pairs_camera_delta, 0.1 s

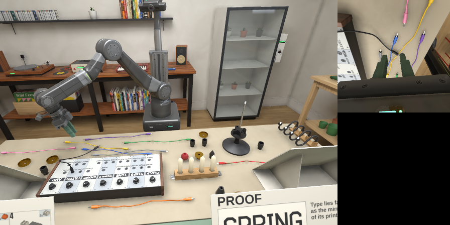R -503 107 921, 30 79 53, -27 -46 84, 26. Base. Camera 668, -2 -87 -49

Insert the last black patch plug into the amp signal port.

position x=-7 y=+6 z=+15 rotation rx=+1.9 ry=+2.8 rz=-5.2 | base forward=+0 left=+0 turn_left=+0.0
